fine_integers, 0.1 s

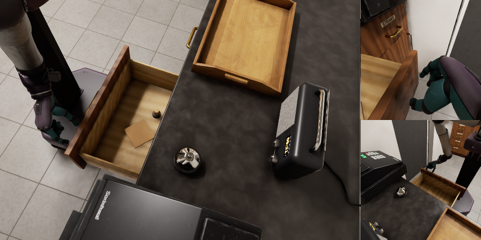R 279 -319 813, 58 0 -81, 1 -100 0, 32, tips 15 14 124, 15 80 126, 6 43 74, -10 40 66, -21 39 59. Camera 644 -520 1604, -4 42 -91, 95 31 10
27938,-31907,81307,-29884,-126,-9617,3230,1463,1414,12416,1512,7958,12552,598,4330,7411,-960,4019,6616,-2140,3922,5910

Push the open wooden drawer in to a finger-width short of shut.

28538,-31890,81350,-29883,-128,-9619,3213,1464,1422,12417,1469,7976,12501,574,4351,7382,-962,4025,6582,-2121,3928,5876
